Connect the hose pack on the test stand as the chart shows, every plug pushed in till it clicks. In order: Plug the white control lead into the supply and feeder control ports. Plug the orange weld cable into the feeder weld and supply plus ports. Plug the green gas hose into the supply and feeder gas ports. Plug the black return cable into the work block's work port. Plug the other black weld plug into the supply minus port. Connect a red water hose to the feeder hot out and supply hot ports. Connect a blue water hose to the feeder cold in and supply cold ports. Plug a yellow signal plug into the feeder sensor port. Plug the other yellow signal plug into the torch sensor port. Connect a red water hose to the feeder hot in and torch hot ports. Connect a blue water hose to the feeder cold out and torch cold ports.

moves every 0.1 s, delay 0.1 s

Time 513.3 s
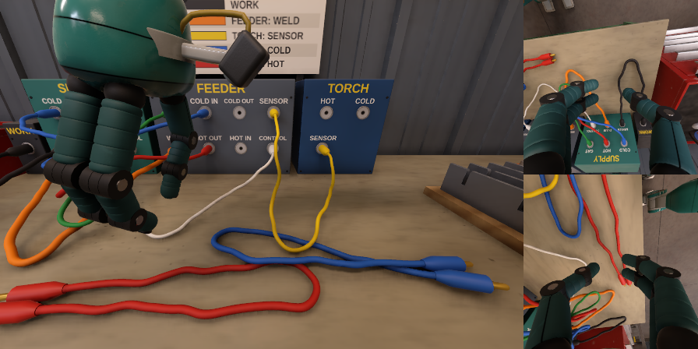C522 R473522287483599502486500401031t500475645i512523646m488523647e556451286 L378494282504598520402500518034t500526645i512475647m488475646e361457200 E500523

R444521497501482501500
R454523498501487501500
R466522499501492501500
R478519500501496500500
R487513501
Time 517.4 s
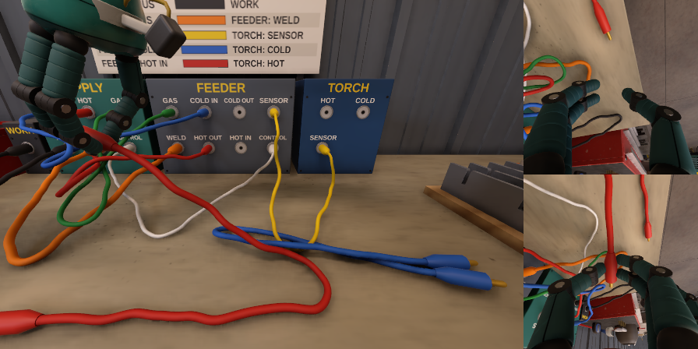C522 R457509305464593509473499404012t500485644i512515646m488514646e549452286 L422521280482598506466500406031t500525645i512477647m488477647e373434237 E500523

R519479513503511504500 L541530499501470498500
R512486508502507502500 L533526499501480499500
L523521499500489499500
L514513500500495499500
L506506500
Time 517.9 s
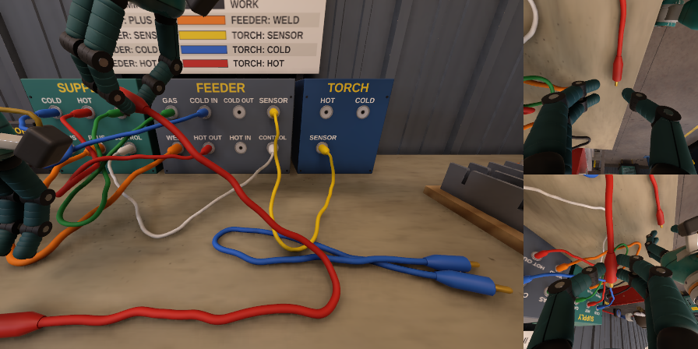C522 R464501310461590518460500408012t500485644i512515646m488514646e559445285 L440535279482598498507500400031t500525645i512477647m488477647e391434263 E500523

R500500500500500500500
hold
hold
L503508497503500500500
L506517494505500500500
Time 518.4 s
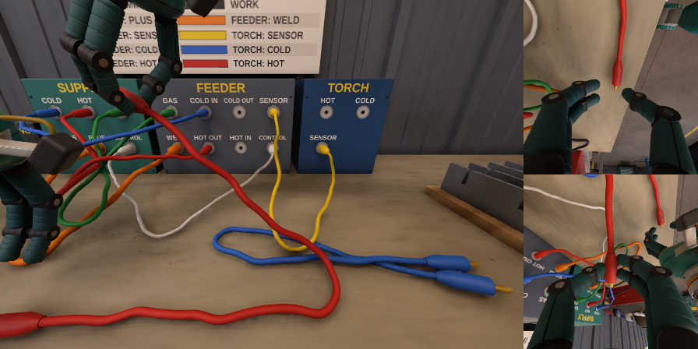C522 R464501310461590518460500408012t500485644i512515646m488514646e560445285 L441536279482598499508501400031t500525645i512477647m488477647e393435264 E500523

L505523492505500500500
L503524494504500499500e508513512
L500522496
L498518498
L498510500
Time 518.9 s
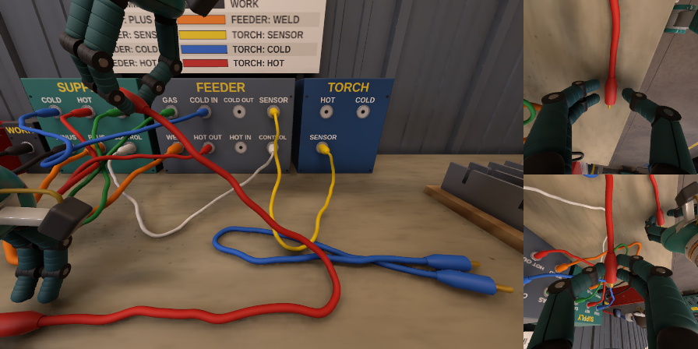C522 R464501310461590518460500408012t500485644i512515646m488514646e560445286 L443548276483598505508507401031t500525645i512477647m488477647e396440270 E500523

L499505501
Lt500497501i500505500m500505500
Lt500498501
Li500505500m500505500
Lt500497501i500505500m500505500
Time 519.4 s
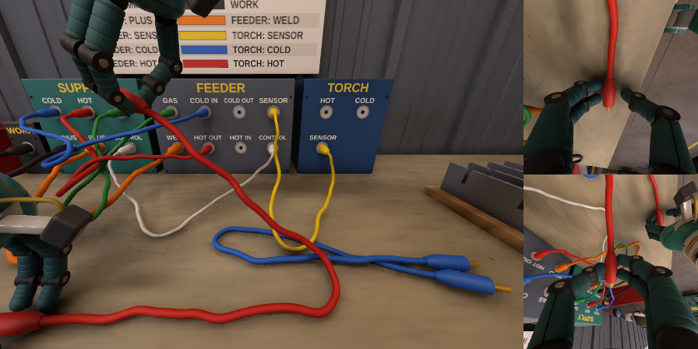C522 R464501310461590518460500408012t500485644i512515646m488514646e559445286 L443549276483598504508506400025t500523645i512480647m488480647e396442271 E500523

Li500505500m500505500
Li500506500m500505500
Lt500496501i500506500m500505500
Li500506500m500505500
Lt500496500i500506500m500505500
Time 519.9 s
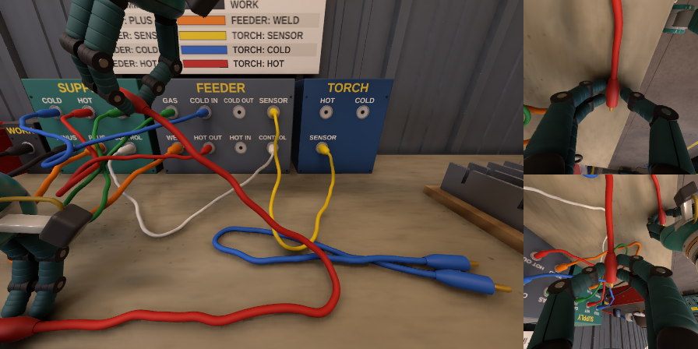C522 R464501310461590518460500408012t500485644i512515646m488514646e559445286 L443548276483598504508505400018t500522645i512487647m488487647e396442271 E500523

Lt500497500i500506500m500506500
Lt500494498i500505498m500505498
Lt500480492i500514493m500514493
Lt500468484i500523487m500522487
Lt500465481i500524486m500524486
Lt500466482m500522487
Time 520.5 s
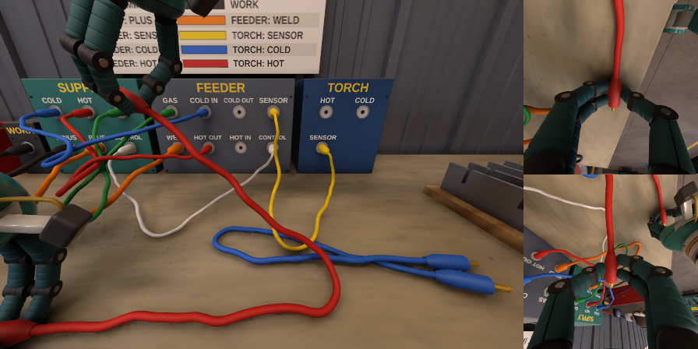C522 R464501310461590518460500408012t500485644i512515646m488514646e559445286 L443549276483598504508506400012t500521645i512491646m488492646e396442271 E500523

Lt500467483m500522488
hold
hold
L501494502
L503482503
R502497500 L506469501t500470485i500522488m500521489
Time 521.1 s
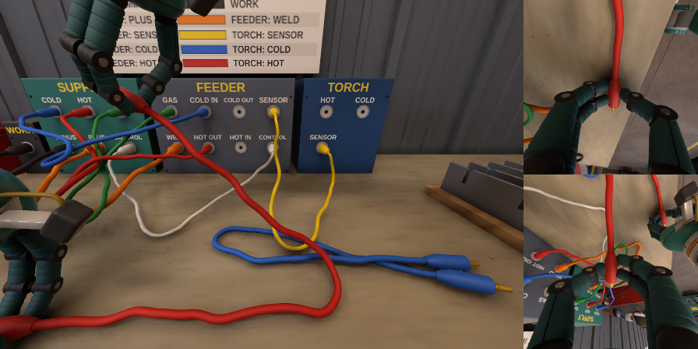C522 R464501310461590518460500408012t500485644i512515646m488514646e560445286 L443547276483598505508506401011t500520644i512491646m488492645e396441270 E500523

R504495499499500499500 L507460500500500501500t500475489i500518491m500516492e501473486
R508491499498500498500 L508454500499500502500t500477490i500517492m500515493e501469484
R512486500498500496500 L508449501498500502500t500475489i500518491m500517492e501471482
R514484501498500495500 L508448500497500502500t500472486i500521489m500519490e501474482
R515482501498500495500 L507446500498500502500t500469484i500523488m500522488e501475481
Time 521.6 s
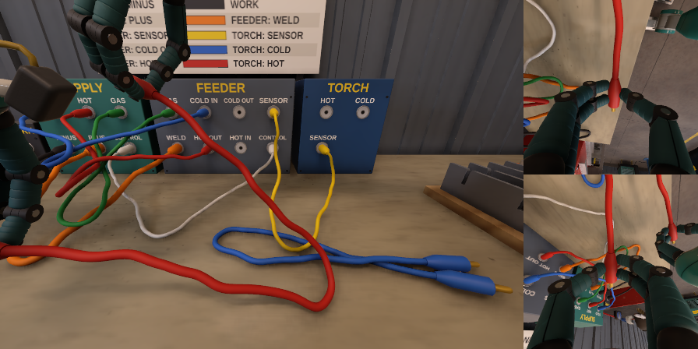C522 R468496309464592516460500408012t500485644i512515646m488514646e561443285 L447523277481598504508505400012t500520644i512491646m488492646e396428262 E500523

R515482500498500495500 L507446500498500503500t500468483i500524487m500523488e502477483
R516481500498500495500e501492496 L508446501497500503500e504479485
R516482501497501495500i500481491m500484493e505490496 L508446502497501502500e507481487
R519485503497503495500e506489497 L508449505497503502500e508484490
R524482505498508496500e510487495 L509453515498511502500
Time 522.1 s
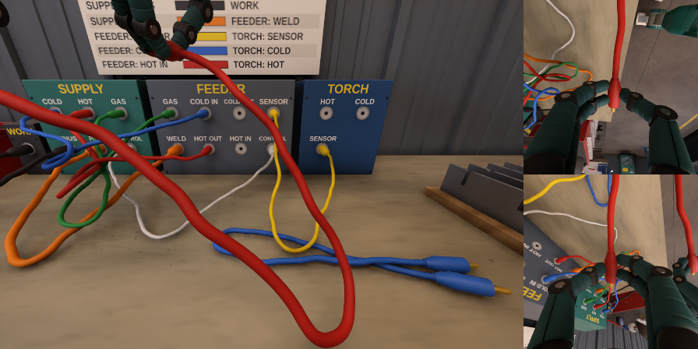C522 R477487310473595512459500409012t500485644i512515646m488514646e563437282 L451494277477597500506502400011t500520644i512491646m488492646e397416253 E500523

R528480507499513497500e516487492 L510459524499520502500
R529486509499517498500e517489492 L509475529499526502500
R526493510499520499500e515490493 L508489530500530501500
R521497510499522500500 L506497529500532501500
R518497509500522500500t500522489i500480491m500482493 L505497526500533500500
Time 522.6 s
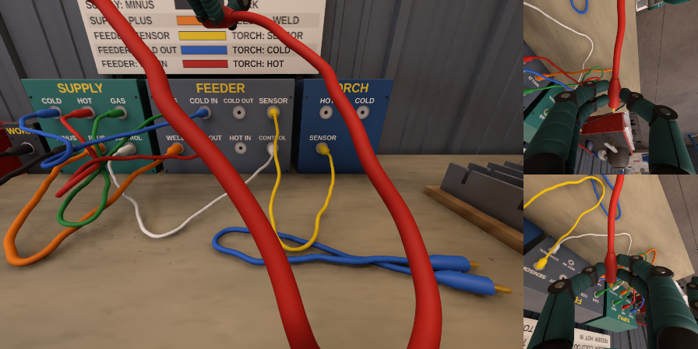C522 R491479314480597517434499425012t500485644i512515646m488514646e571431279 L456479291476597509463500407011t500520644i512491646m488492646e402412254 E500523

R517497508501521499500t500525486i500478489m500480491 L505497522500533500500
R516499507500521499500t500528484i500475488m500478490 L506499520501532500500
R515500507500521500500t500529483i500474487m500477489 L506500521501532500500t500473487i500521490m500519491e495508504
R515501508500521500500 L505501522500532500500t500477490i500517492m500516493e497507504
R518500508500521500500 L506500525500533500500
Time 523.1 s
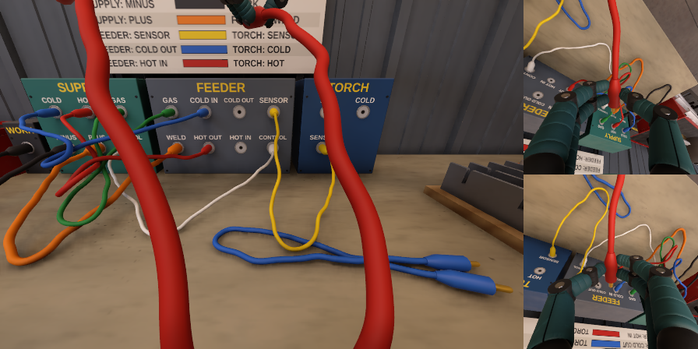C522 R500478318488597523410500456011t500486644i512515646m488514646e575428276 L459478304486597521417500445011t500520644i512491646m488491646e400417258 E500523

R521500509500521500500 L507500528500532500500i500518491m500516492
R525500512500520499500 L508500534500530500500
R528500513500518499500e509496495 L509501538500527501500
R525500512500513500500t500527485i500476488m500478490e511496494 L508500533500520501500
R518499509500507500500t500522490i500480491m500483493e510501497 L507500524500512500500
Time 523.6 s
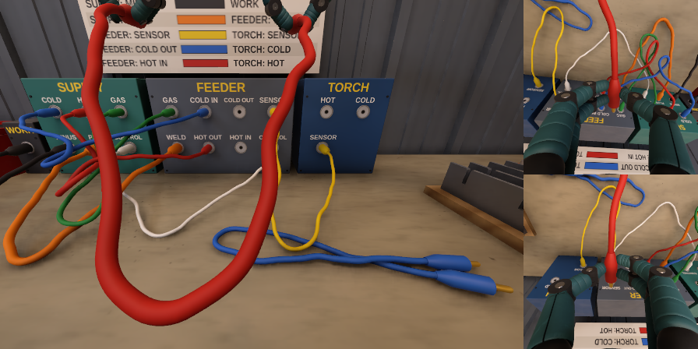C522 R513478324498597526400500491011t500486644i512515646m488514646e579426274 L464478321499597525400500495012t500520644i512490646m488491646e402423263 E500523

R509500504t500520490i500481491m500484493e505502499 L504500512
R503500501500501500500 L501500504
Rt500521490 L499499500501500500500
hold
hold
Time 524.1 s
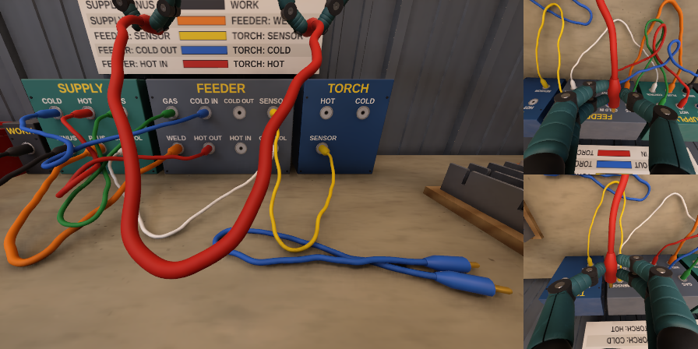C522 R517479326499597526400500496012t500485644i512515646m488514646e582426273 L465479326501597525400500502012t500520644i512490646m488491646e404425266 E500523

hold
hold
hold
B503496500
B509488500
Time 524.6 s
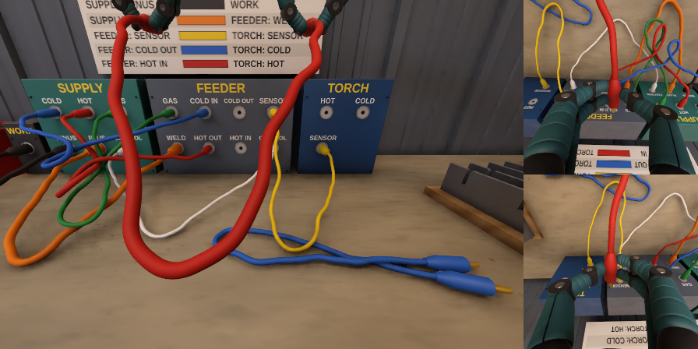C522 R517479326499596526400500496012t500485644i512515646m488514646e582427273 L465478326501597526400500502012t500520644i512490646m488491646e404425266 E500523

B515480500
B519474500
B522470500
L501500500 B523468500
B522470500
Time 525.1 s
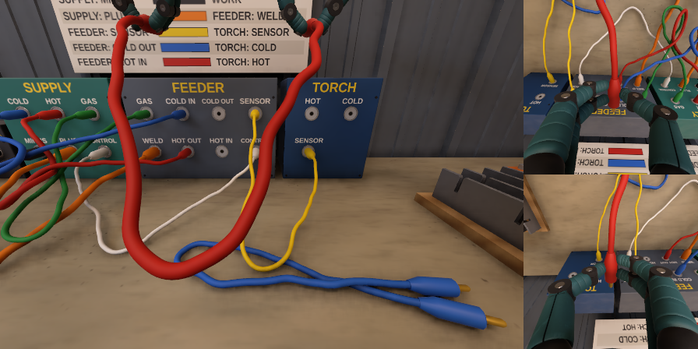C522 R517479326499597526400500496012t500485644i512515646m488514646e580427272 L465478326501597526400500502012t500520644i512490646m488491646e402425265 E500523

B519474500
B515479500
B510486500
hold
hold
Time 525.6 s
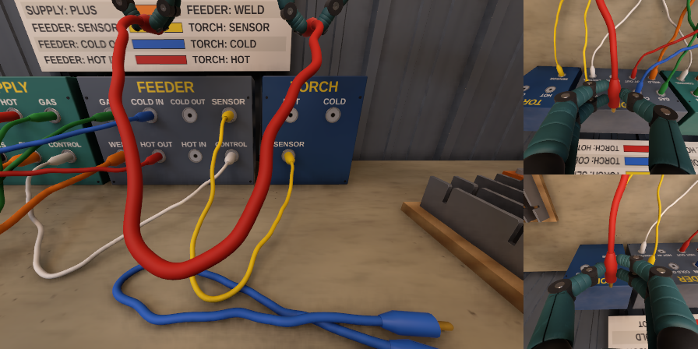C523 R517479326498597526400499496012t500485644i512515646m488514646e581426273 L465479326500597525400500502012t500520644i512490646m488491646e403425266 E500523

hold
B501499500
hold
hold
hold
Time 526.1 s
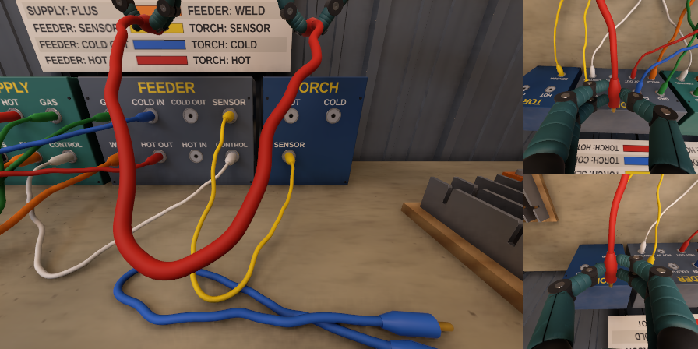C523 R517479326499597526400500496012t500485644i512515646m488514646e581426273 L465479326501597526400500502012t500520644i512490646m488491646e404425266 E500523

hold
hold
hold
hold
hold
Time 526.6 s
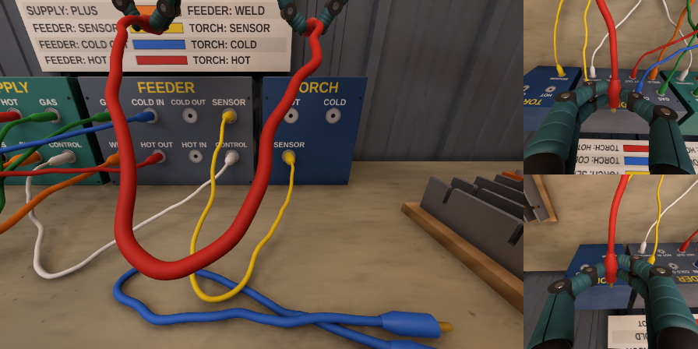C522 R517479326499597526400500496012t500485644i512515646m488514646e582426273 L465479326501597526400500502012t500520644i512490646m488491646e404425266 E500523

hold
hold
hold
hold
hold
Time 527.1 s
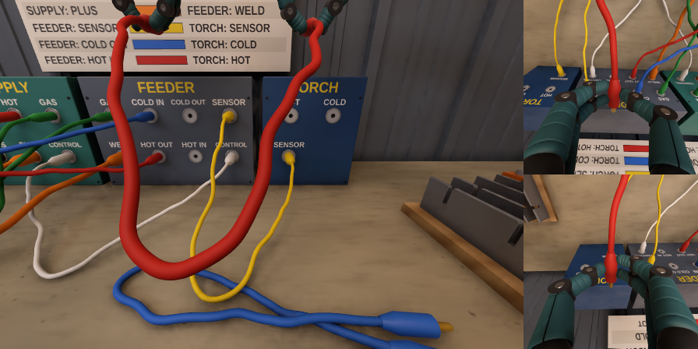C522 R517479326499597526400500496012t500485644i512515646m488514646e582427273 L465479326501597526400500502012t500520644i512490646m488491646e404425266 E500523

hold
hold
hold
hold
R500507504 L499508504
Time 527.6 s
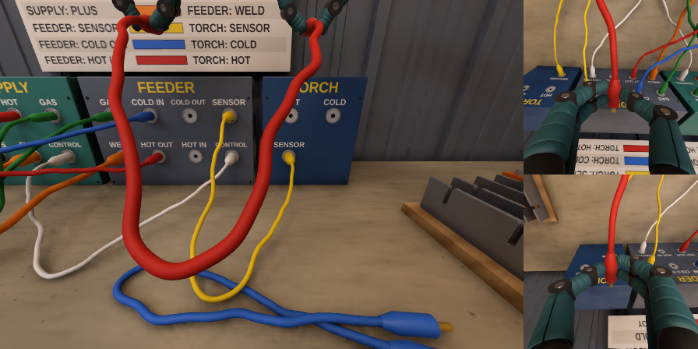C522 R517479326499597526400500496012t500485644i512515646m488514646e582427273 L465479326501597526400500502012t500520644i512490646m488491646e404425266 E500523

R500515508 L497517508
R500523511499500500500 L496529512
R500526512498500500500 L496537513499501500500
R500527510496500499500 L497543511498501500500e501517511
R500525507496500499500 L498546508497500500500e502518511
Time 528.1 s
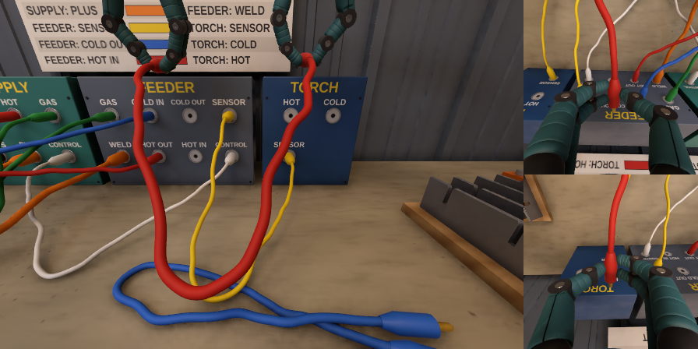C522 R517489330499597524400500496012t500485644i512515646m488514646e581431276 L464492331501597524400500503012t500520644i512490646m488491646e404430270 E500523

R500523505496500500500 L498548506497500500500t500475489i500520490e502520511
R500521504495500500500 L499548504497500500500t500477490i500519490m500515493e503521511
R500522504494500500500 L499549504497500500500t500474488i500521489m500518492e503523511
R500521505495500500500 L499549505496500500500m500517492e505524512
R499520509496499500500 L500542510497501500500t500475489i500520490e508523512
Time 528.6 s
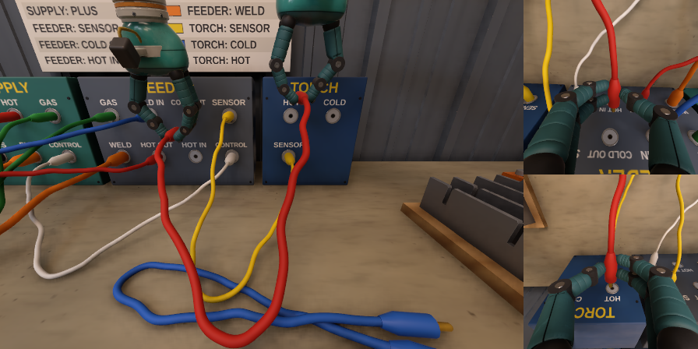C522 R517501333499599515400500496012t500485644i512515646m488514646e577439281 L463519333500598518400500503012t500520644i512490646m488491646e406441276 E500523

R498519514497500500500 L502535514498501500500t500476489m500516492e511521512
R497514517498500500500 L503523517m500517492e512516509
R497510516 L502514515t500477490i500519490m500516492
R498504509 L502505509
hold
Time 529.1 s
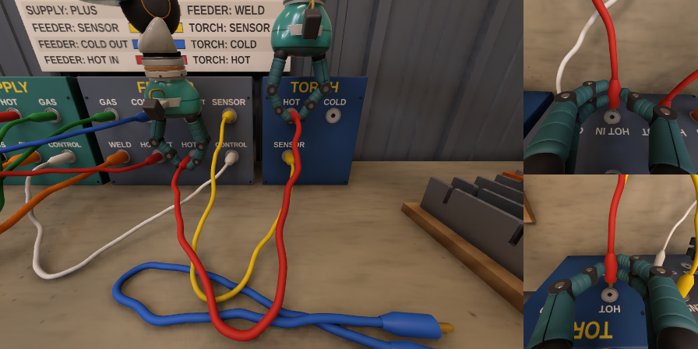C522 R516509340499599510400500496012t500485644i512515646m488514646e571445284 L464533341501599516400500503012t500520644i512490646m488491646e412451282 E500523

L500500500
Rm500485494
R500500500
hold
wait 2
R502500507498499500500 L500499504499500500500
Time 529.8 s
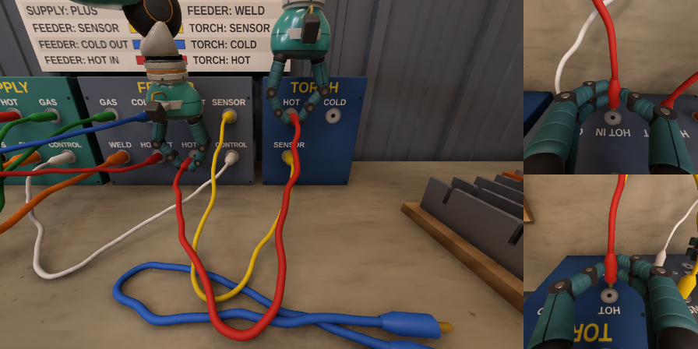C522 R516509340500599511400500496012t500485644i512515646m488514646e571446284 L464533341501599516400500503012t500520645i512490646m488491646e412452282 E500523

R503500514496499500500 L500499508498501500500
R502500514 L500500509
R500500509 L500500508
R499499506 L500499507
R500500506 L500500506
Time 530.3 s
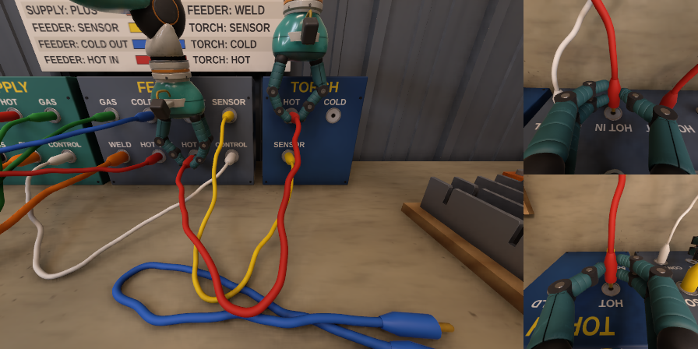C522 R517509346499600507400500495012t500485644i512515646m488514646e566449286 L464533345501599514400500504012t500520645i512490646m488491646e414454283 E500523

R500500506 L500500506
R500500505 L500500505
hold
Rt500523488i500480490m500484493 L500500501t500475489i500521489m500517492
R500500501t500526486i500477489m500481492 Lt500476489i500520489m500516492
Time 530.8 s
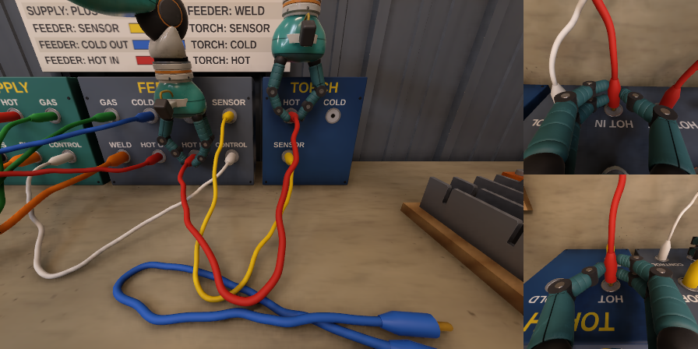C522 R517509348499600507400500495012t500485644i512515646m488514646e564450286 L464533347501599514400500504012t500520645i512490646m488491646e416455284 E500523

Rt500523489i500480491m500484494 Lt500477490i500519490m500515493
R500500502t500527485i500476488m500480491 L500500501t500472487i500523488m500519491
R500500505t500530483i500474487m500478490 L500500504t500470484i500525486m500522489
R500500507 L500500507t500468483i500526485m500523488
R500500510 L500500510
R500500510501500500500 L500500511
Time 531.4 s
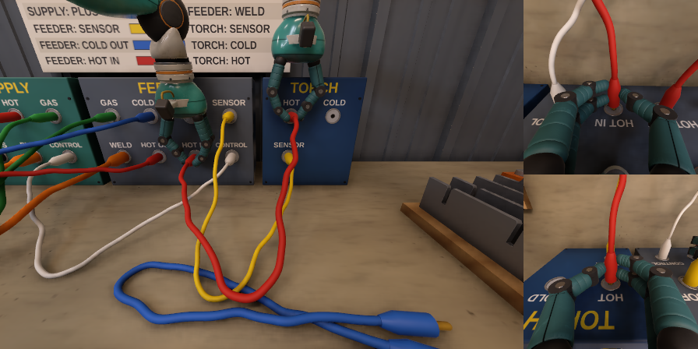C522 R517509349500600507400500495011t500486644i512515646m488514646e562450287 L464533348501599514400500504011t500519644i512490646m488491646e417455285 E500523

R500500511 L499500511
R500500513502500500500 L499500513
R500500513
Ri500475488m500476488
L500500508
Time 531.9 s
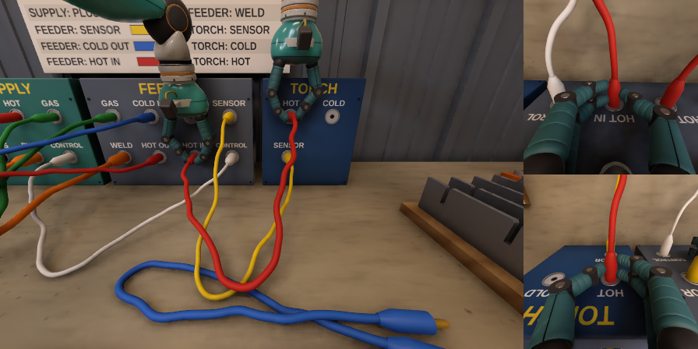C522 R516510352500600507400500495011t500486644i512515646m488514646e559452288 L464533351501599513400500504011t500519644i512490646m488491646e419457286 E500523

hold
R500500508
R500500504 L500500504
R500500501t500523488i500481492m500482492e506493498 L500500500t500476489i500520490m500517492
R500500501t500508497i500493498m500493498 L500500500t500491497i500507497m500506497
Rt500499500i500501500m500501500 L500500501t500501500i500499500m500499500
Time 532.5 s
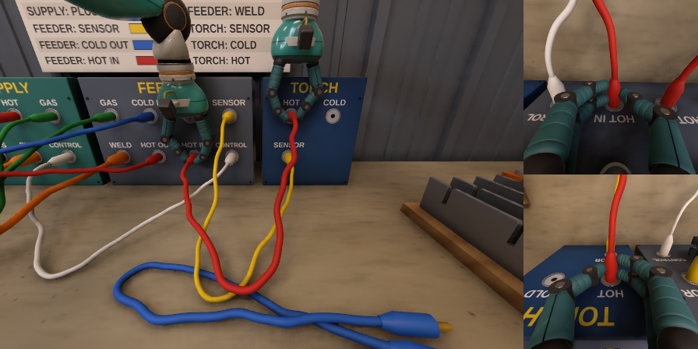C522 R517510351500600508400500495012t500485644i512515646m488514646e561450286 L464533350501599514400500504011t500519645i512490646m488491646e418456285 E500523

R500499502t500498500i500502500m500502500 Lt500502500i500498500m500498500
R500497501t500501500i500500499m500500499 L500497501t500503500i500497500m500497500
R500489498t500500499i500500499m500500499 L500490498t500504500i500496500m500496500
R502481493t500494500i500506500m500506500 L500480494t500508500i500488500m500487500e496484496
R513476484t500491501i500508501m500509501 L504468488500502500500t500505500
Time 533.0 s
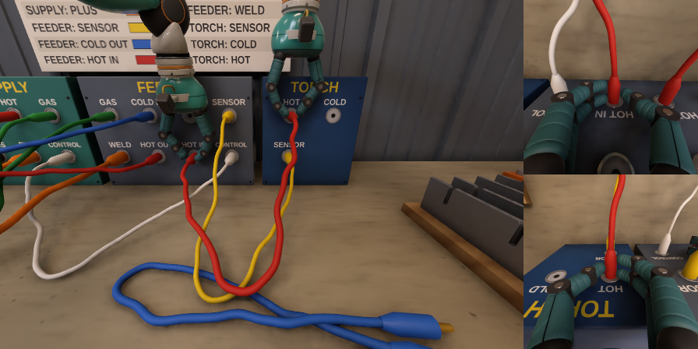C523 R516506350500600509400500495015t500484644i512516646m488515646e561449286 L464530349501599514400500504020t500524645i512486647m488487646e418455284 E500523

R527478477501499500500m500509501 L509459483500505500500t500501500i500492500m500491500
R543486471501498500500t500495501i500504500 L517452479500509500500t500497500i500497500
R553493467501498500500e566485476 L524450475500514500500e500472491
R558496464502498500500e567488469 L533459467500520500500e503475492
R559496463i500501500e563492464 L539472460500526500500e504482495
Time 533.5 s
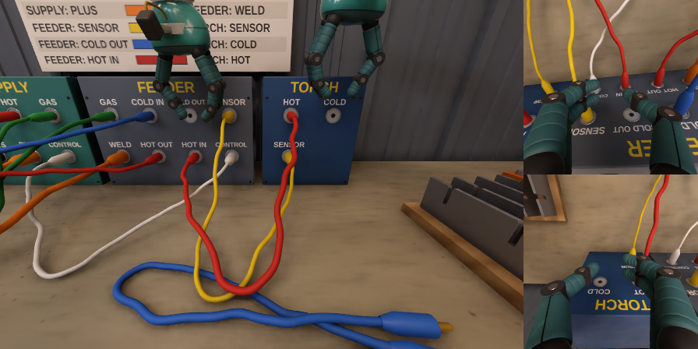C522 R536498336500599512400501492032t500475645i512524647m488524647e585440278 L472506338504599515402500521032t500525645i512477647m488476646e415442280 E500523

R559497464501498501500e558496460 L542490456500531500500e506491499
R558498464501498501500 L544504455500533500500t500500501
R558496465501498500500 L545512455500534500500
R559496464501498500500 L545517455500533500500
R559496464501498500500 L544520456500533500500e523508509
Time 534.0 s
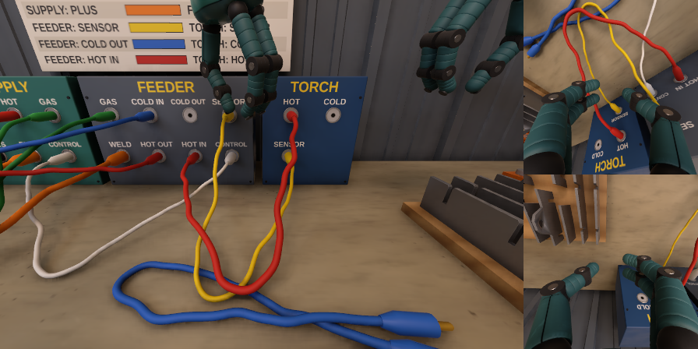C522 R568496316498599516401500489033t500474645i512525647m488525647e617438255 L496505314511599511431500572031t500525646i512477647m488476646e419437280 E500523

R558496464501498500500 L543522457500532500500e527509509
R558497465501498500500 L543526458500531499500e530514510
R556497466501498500500 L541531459499530499500e532519511
R550497469501499500500 L539535461499528499500e535521509
R543497473501499500500 L537537464500526499500
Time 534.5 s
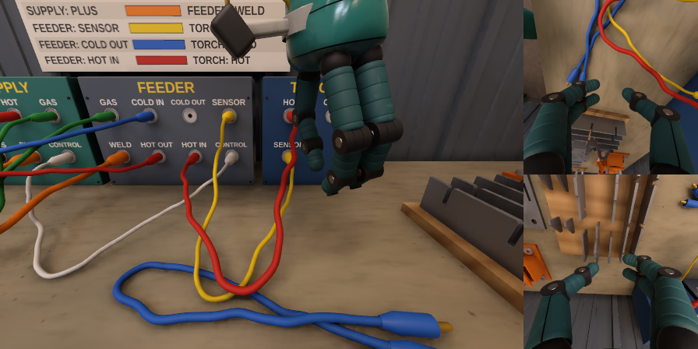C522 R598494297497598519401500485033t500474645i512525647m488525647e633442223 L519519291516599503482500598031t500525646i512477647m488476646e434444285 E500523

R533498480501499500500 L531535469500520499500
R522500486 L525533475500513500500
R511499494 L518525483500506500500
L511518489500503500500
L505510494500501499500
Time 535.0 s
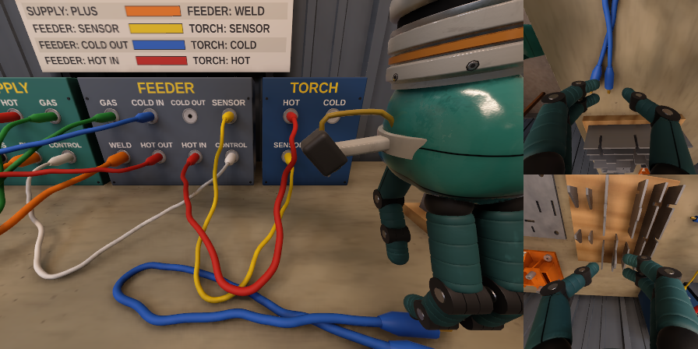C522 R611494288497598520401500484033t500474645i512525647m488525647e636445207 L532536277516599498509500600031t500525646i512477647m488476646e451456287 E500523

hold
hold
hold
R500500500 L500508503497499502500t500495500i500504500m500504500
L501516505495499505500t500495498i500503499m500503499
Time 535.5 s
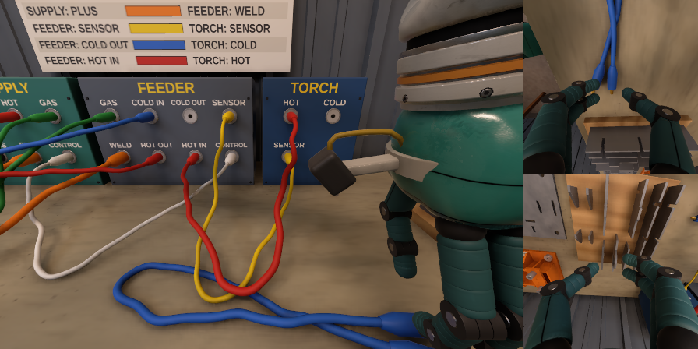C522 R611494289497598520401500484033t500474645i512525647m488525647e636445207 L533538276517599498510501600031t500525646i512477647m488476646e453457287 E500523

L502521505495499504500t500485495i500511497m500511497
L502522503497499503500t500496499i500502500m500502500e509512500
L501520501t500490497i500508498m500507498
L502516500t500506503i500497502m500498502
L501509501
